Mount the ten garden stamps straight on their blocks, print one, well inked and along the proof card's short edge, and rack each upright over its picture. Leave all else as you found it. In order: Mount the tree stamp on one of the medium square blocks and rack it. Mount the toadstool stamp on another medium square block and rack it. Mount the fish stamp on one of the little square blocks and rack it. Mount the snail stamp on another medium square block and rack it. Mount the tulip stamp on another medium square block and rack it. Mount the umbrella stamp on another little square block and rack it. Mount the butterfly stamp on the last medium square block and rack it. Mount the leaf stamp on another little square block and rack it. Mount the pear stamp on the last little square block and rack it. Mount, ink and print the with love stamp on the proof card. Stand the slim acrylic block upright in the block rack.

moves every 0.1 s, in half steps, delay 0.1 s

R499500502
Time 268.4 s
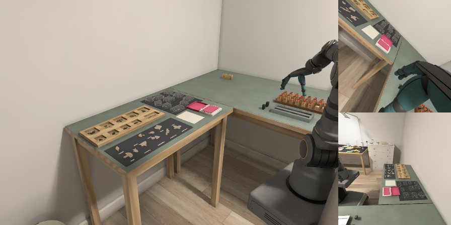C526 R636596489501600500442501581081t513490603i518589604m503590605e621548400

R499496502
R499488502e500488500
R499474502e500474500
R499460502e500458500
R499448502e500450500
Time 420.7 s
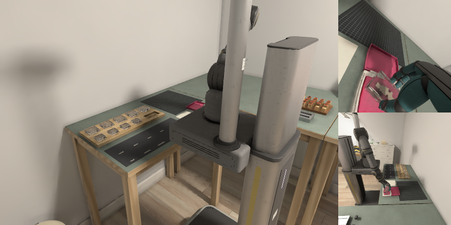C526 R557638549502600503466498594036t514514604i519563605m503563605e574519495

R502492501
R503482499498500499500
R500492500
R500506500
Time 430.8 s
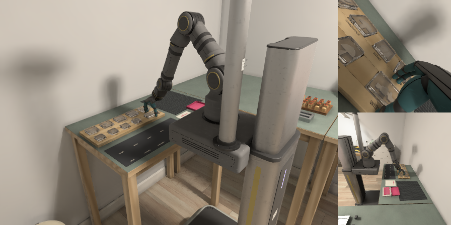C526 R474642536504600506428499569064t513501605i518577606m503577606e522524499

Re561520551
Re568526553
Re574534556
Re580546558
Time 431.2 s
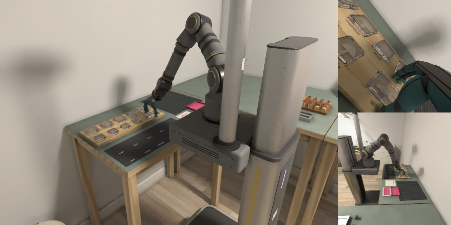C526 R474642536505600506428499569064t513501605i518577606m503577606e531527506

Re585556556
R501486503e571538537
R501468503498500503500e550506510
R506436497e531458474
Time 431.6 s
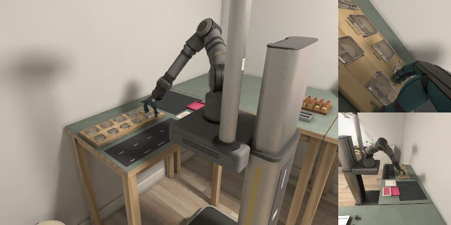C526 R474641536504600506428499569064t513501605i518577606m503577606e543534515

R514406487497500505500e526418439
R531380470e528386399
R548370454495500504500e527370356
R559376442e513374321
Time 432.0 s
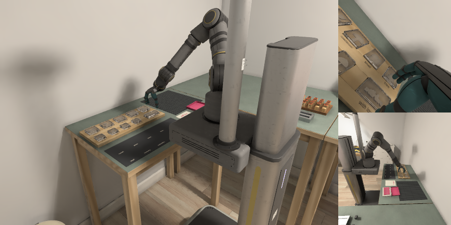C526 R478623532501600505428498569064t513501605i518577606m503577606e550518502

R561388443
R556412447
R542436460e415462287
R528460472e413492334
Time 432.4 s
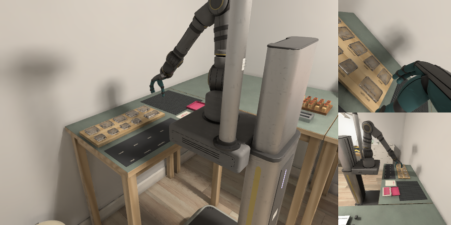C526 R486608525501600504428498569064t513501605i518577606m503577606e548505476

Re435506400
hold
hold
hold
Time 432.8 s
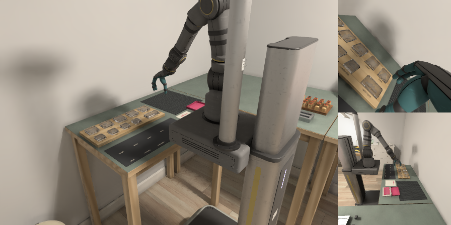C526 R488604522501600503428498569064t513501605i518577606m503577606e537504456

hold
hold
hold
hold
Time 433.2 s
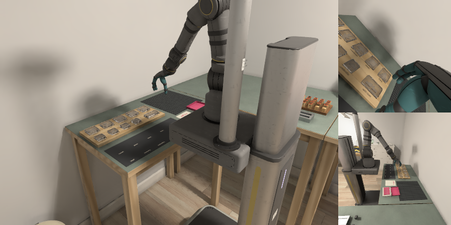C526 R488604522501600503428498569064t513501605i518577606m503577606e537504455

hold
hold
hold
hold
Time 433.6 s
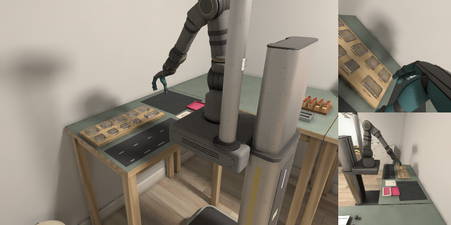C526 R488604522501600503428498569064t513501605i518577606m503577606e537504455

done
